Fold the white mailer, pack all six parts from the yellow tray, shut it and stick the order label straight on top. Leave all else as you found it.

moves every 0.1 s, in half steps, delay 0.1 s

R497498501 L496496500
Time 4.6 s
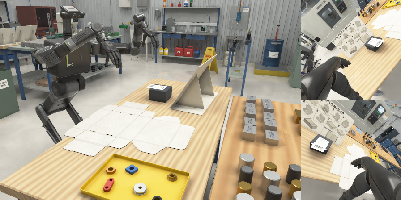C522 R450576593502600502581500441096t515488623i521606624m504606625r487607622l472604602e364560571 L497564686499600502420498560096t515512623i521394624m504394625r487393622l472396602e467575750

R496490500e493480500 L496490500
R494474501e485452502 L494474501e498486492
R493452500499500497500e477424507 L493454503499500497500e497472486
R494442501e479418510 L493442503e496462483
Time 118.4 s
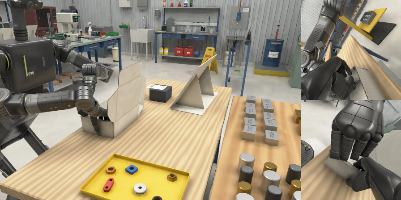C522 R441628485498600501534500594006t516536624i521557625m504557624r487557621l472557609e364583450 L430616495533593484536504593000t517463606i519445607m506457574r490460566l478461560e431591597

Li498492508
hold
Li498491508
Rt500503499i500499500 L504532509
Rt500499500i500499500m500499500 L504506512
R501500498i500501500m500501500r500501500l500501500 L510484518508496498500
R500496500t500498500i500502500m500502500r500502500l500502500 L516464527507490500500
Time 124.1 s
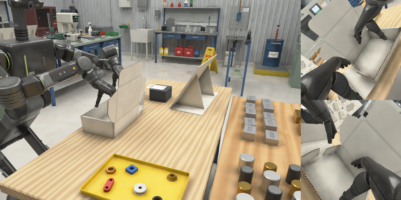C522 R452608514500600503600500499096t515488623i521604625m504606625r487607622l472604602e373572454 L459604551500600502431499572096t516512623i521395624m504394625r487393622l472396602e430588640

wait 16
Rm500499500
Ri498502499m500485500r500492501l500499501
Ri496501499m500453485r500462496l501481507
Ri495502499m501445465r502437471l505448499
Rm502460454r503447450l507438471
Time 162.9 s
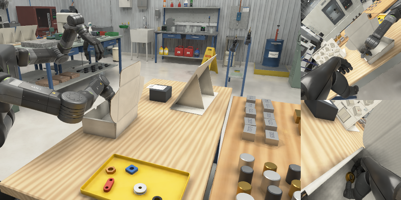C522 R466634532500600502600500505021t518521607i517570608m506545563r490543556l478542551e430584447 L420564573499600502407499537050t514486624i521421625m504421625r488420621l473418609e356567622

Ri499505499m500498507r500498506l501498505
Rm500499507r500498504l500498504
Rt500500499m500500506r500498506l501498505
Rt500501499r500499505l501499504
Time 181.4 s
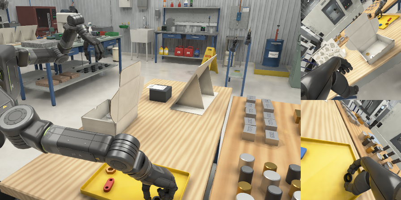C522 R506630388499600502590500544030t515524625i523568626m507570625r490540566l479539559e414575393 L421564573499600502407498537050t514486624i521421625m504421625r488420621l473418609e356567622

R496496502t500506500i500493500m500495500
Rt500501499i500498499m500495500e501492498
Rm500494500
Rt501507498i500493498m500498499
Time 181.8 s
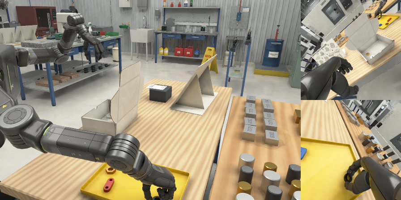C522 R506630388498600502590500544025t514524625i524564626m507564626r490540566l479539559e414574393 L421563573499600502407499537050t514486624i521421625m504421625r488420621l473418609e356567622

Rt501515497i499491498m499497498r500501498l500500498
Rt502517497r500500497
Ri499492498m500496498r500500497l500500497
R499484502i499491498m500495498r500500497
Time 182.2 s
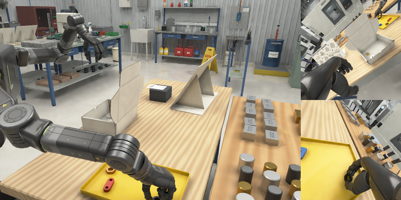C522 R506630388499600502590500544022t514527625i524563626m506565625r490540563l479539557e414574393 L420564573499600502407498537050t514486624i521421625m504421625r488420621l473418609e356567622

R496460502i498490497r500500497l501501498
R492432509r500500497l501501498
R481410523r500500497l500501498
R465406540500502500500t503515496l500500498
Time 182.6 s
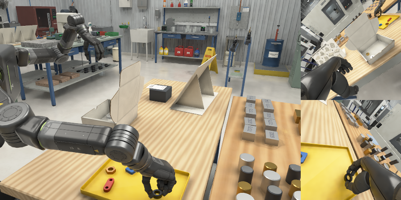C522 R505619390499600502590500544022t514527625i524563626m506564625r490540560l479540554e411571389 L421564573499600502407498537050t514486624i521421625m504421625r488420621l473418609e356567622

R449420558500506500500t503516496i498489497m500495498r500501497l500500498
R437442574500508500500t503518495i498488497m500494498l500501498
R427464589502510501500
R422478597502510501500r499501499l500501499
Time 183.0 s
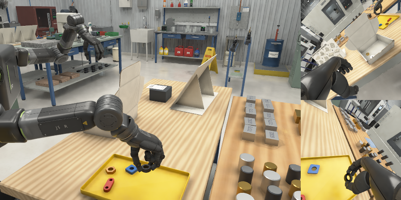C522 R494607403499600502592500540021t514527625i525563627m506564625r490541557l479541552e398567377 L420563573499600502407498537050t514486624i521421625m504421625r488420621l473418609e356567622

R420486601502510501500i497488496
R420486601502508501500
R419486602502508501500t504518495r500502499l500500499
R419486602502508501500
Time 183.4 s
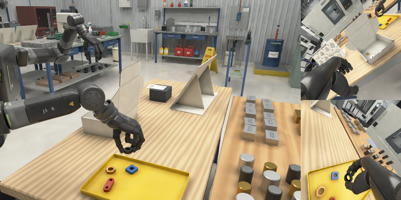C522 R479605422499600502594500534021t514527625i524563626m506564625r490542556l478542551e389562372 L420564573499600502407498537050t514486624i521421625m504421625r488420621l473418609e356567622

R419486602500510500500
R419486602500510500500
R421486599502510501500
R421486599502510501500e528510515
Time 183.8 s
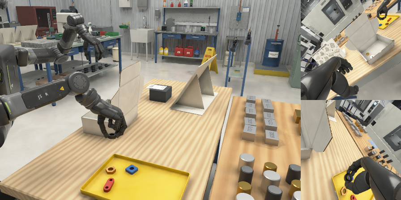C522 R463603442500600502596500527021t515527625i524563626m506564625r490543556l478542551e389562372 L420564573499600502407498537050t514486624i521421625m504421625r488420621l473418609e356567622

R424488598502510501500e544516528
R432488604500508500500e563526540
R447492611499510502500
R465494620499510502500
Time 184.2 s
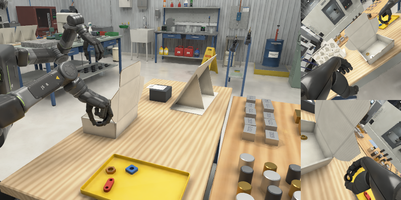C522 R450601462500600503598499521021t515527625i524563626m506564625r490543556l478542551e401567379 L420563573499600502407499537050t514486624i521421625m504421625r488420621l473418609e356567622

R488500623502510501500
R509504624500510500500
R526508623500510500500
R537508618500510500500e572518626
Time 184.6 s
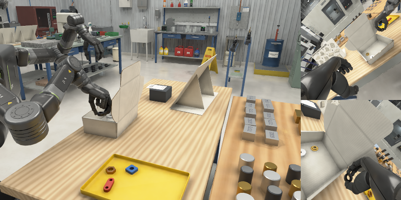C522 R451602486500600503599500514021t515527625i524563626m506564625r490543556l478542551e420576402 L421564573499600502407498537050t514486624i521421625m504421625r488420621l473418609e356567622

R540514616500510500500e556512621
R540526608500510500500e542514614
R538550600500508500500e527524600
R531574579501506498500
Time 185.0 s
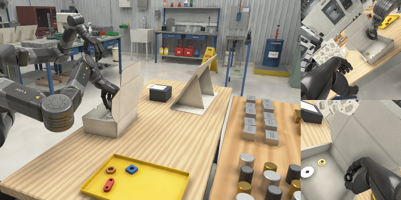C522 R459607507499600502600501507021t515527625i524563626m506564625r490543556l478542551e429579425 L420564573499600502407498537050t514486624i521421625m504421625r488420621l473418609e356567622

R522594552501504498500
R512598526
R504588509
R500564500t501511498i499492498m500497499
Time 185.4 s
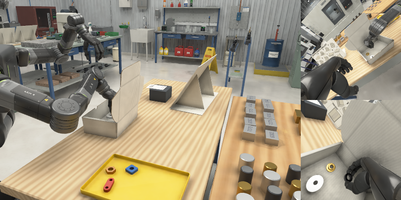C522 R463625516499600502600500505021t515527625i524563626m506564625r490543556l478542551e428587432 L420564573499600502407499537050t514486624i521421625m504421625r488420621l473418609e356567622

R499534497t500502500i500499500m500499500
Rt500499500i500501500m500501500
Rt500499500i499502500m500502500
Rt501499500i499502500m500502500
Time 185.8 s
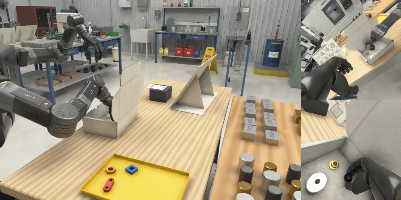C522 R463630516500600503600500505025t514525625i525565627m506565625r490543556l478542551e427589432 L420564573499600502407499537050t514486624i521421625m504421625r488420621l473418609e356567622

Rt501498500i500502500m500503500
Rt501494499i500508499m500507500r500498502l500499502
Rt500496499i500506499m500508500r500499504l500499503
Rt500499500m500508500r500498507l501498506
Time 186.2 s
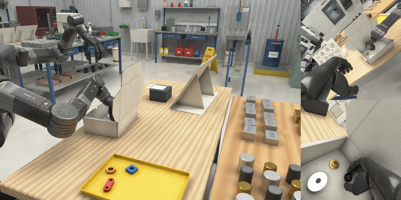C522 R463630515500600503600500505036t515521624i524572626m506571625r490542558l478541552e427589431 L420564573499600502407499537050t514486624i521421625m504421625r488420621l473418609e356567622

Ri500500499l501499504
R499486497t500502500m500503500r500500504l500500503
R498456496r500500502l500500502e509476501
R494422494r500500502e514460500
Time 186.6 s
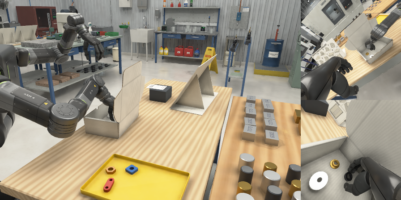C522 R463627515500600503600500505036t515522625i524572625m506576625r490541564l478540557e427588431 L420564573499600502407499537050t514486624i521421625m504421625r488420621l473418609e356567622

R486398491m500498500e516452501
R473390483m500496500r500500502l501500501e514454497
R455392469500502500500m500496500r500499501e512448484
R438408452500504500500e509432463
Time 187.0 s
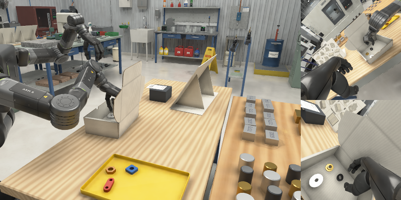C522 R458607512500600503600500505034t515522624i524572625m506573625r490541566l479540559e430578430 L420564573499600502407499537050t514486624i521421625m504421625r488420621l473418609e356567622

R429430433500506500500l500499501e502418440
R429442417499506502500e491408421
R447444405499506502500e476406407
R469442395499506502500t500499500e460406399
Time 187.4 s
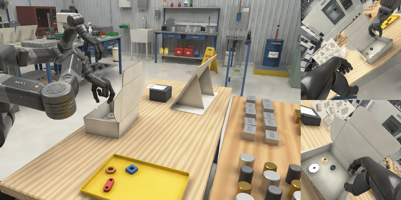C522 R446594498501600503600499501034t515523624i524572625m506572625r490540566l479539560e429562416 L420564573499600502407499537050t514486624i521421625m504421625r488420621l473418609e356567622

R492452389499508502500e445426389
R510466383501508503500e433464389
R524488380501506503500e424498392
R529506379499506502500e418514398
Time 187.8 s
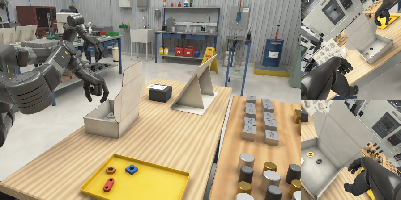C522 R448587476500600503600500496035t515522624i524572625m506572625r490540566l479539560e417553394 L420564573499600502407499537050t514486624i521421625m504421625r488420621l473418609e356567622

R533520381
R533530384500506500500
R534532387500506500500
R534532387498506499500
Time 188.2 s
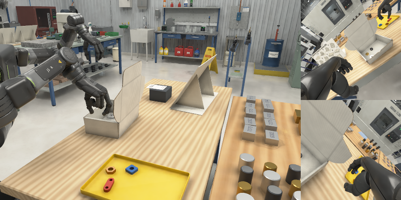C522 R455593453500600503600500492035t515522624i524572625m506572625r490540566l479539560e400557378 L420564573499600502407499537050t514486624i521421625m504421625r488420621l473418609e356567622

R534530387498506499500
R534530387500506500500
R534530387500506500500
R533534388500506500500
